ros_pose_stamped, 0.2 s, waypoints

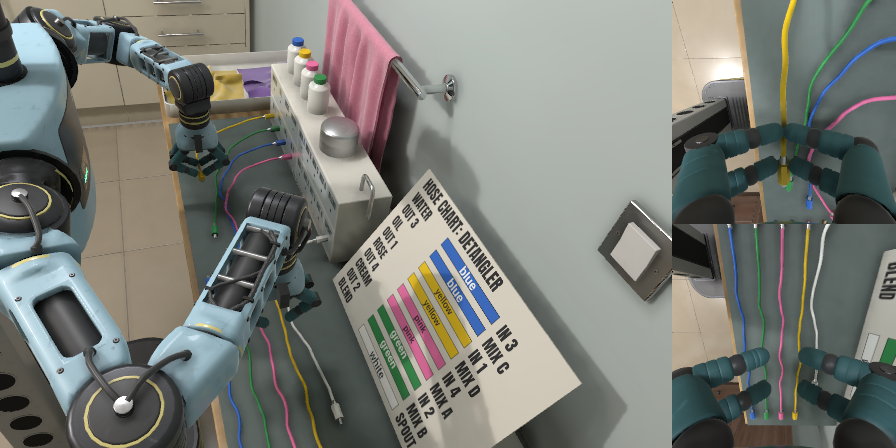R 362 -261 907, 0 0 -100, 100 0 0, 24, tips 19 -20 109, 19 20 109, -19 20 109, -19 -20 109. L 317 190 851, 0 0 -100, 100 -5 0, 0, tips 19 7 110, 19 -8 110, -19 -13 109, -19 12 109. Base. Camera 224 -723 1590, 31 65 -69, 93 -34 10
right_pose: {position: {x: 0.3624, y: -0.2614, z: 0.9070}, orientation: {x: 0.707, y: 0.707, z: 0.000, w: 0.001}}
right_gripper: {position: 0.0240}
right_thumb: {thumb_x: 0.0186, thumb_y: -0.0200, thumb_z: 0.1090}
right_index: {index_x: 0.0186, index_y: 0.0203, index_z: 0.1093}
right_middle: {middle_x: -0.0186, middle_y: 0.0203, middle_z: 0.1089}
right_ring: {ring_x: -0.0186, ring_y: -0.0203, ring_z: 0.1093}
left_pose: {position: {x: 0.3170, y: 0.1903, z: 0.8513}, orientation: {x: -0.725, y: -0.689, z: -0.002, w: 0.002}}
left_gripper: {position: 0.0000}
left_thumb: {thumb_x: 0.0186, thumb_y: 0.0069, thumb_z: 0.1096}
left_index: {index_x: 0.0186, index_y: -0.0080, index_z: 0.1095}
left_middle: {middle_x: -0.0186, middle_y: -0.0128, middle_z: 0.1087}
left_ring: {ring_x: -0.0186, ring_y: 0.0123, ring_z: 0.1089}
base: {forward: 0.0000, left: 0.0000, turn_left: 0.000}

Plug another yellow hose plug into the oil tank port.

right_pose: {position: {x: 0.3625, y: -0.2613, z: 0.9071}, orientation: {x: 0.707, y: 0.707, z: 0.000, w: 0.001}}
right_thumb: {thumb_x: 0.0186, thumb_y: -0.0204, thumb_z: 0.1090}
right_index: {index_x: 0.0186, index_y: 0.0208, index_z: 0.1088}
right_middle: {middle_x: -0.0186, middle_y: 0.0206, middle_z: 0.1088}
right_ring: {ring_x: -0.0186, ring_y: -0.0209, ring_z: 0.1086}
left_pose: {position: {x: 0.3267, y: 0.2044, z: 0.8624}, orientation: {x: -0.666, y: -0.746, z: -0.001, w: 0.003}}
left_thumb: {thumb_x: 0.0186, thumb_y: 0.0034, thumb_z: 0.1071}
left_index: {index_x: 0.0186, index_y: -0.0029, index_z: 0.1061}
left_middle: {middle_x: -0.0186, middle_y: -0.0091, middle_z: 0.1067}
left_ring: {ring_x: -0.0186, ring_y: 0.0090, ring_z: 0.1064}
base: {forward: -0.0001, left: 0.0000, turn_left: 0.000}
